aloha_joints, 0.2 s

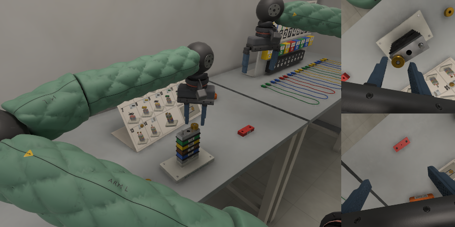R joints 117 33 -88 102 -64 101 -108, 684 -52 282, 0 0 -100, 0 100 0, 110. L joints 132 60 -109 128 117 -92 39, 550 258 178, -1 1 -100, 43 90 0, 40. Torso joints 477. Camera -14 489 561, 83 -22 -51, -26 -96 -2
[2.305, 1.050, -1.906, 2.239, 2.033, -1.608, 0.687, 0.37, 2.040, 0.575, -1.531, 1.781, -1.123, 1.767, -1.882, 1.00, 0.477]

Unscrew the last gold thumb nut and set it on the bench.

[2.287, 1.057, -1.903, 2.252, 2.012, -1.595, 0.597, 0.37, 2.041, 0.575, -1.530, 1.782, -1.123, 1.767, -1.882, 1.00, 0.477]
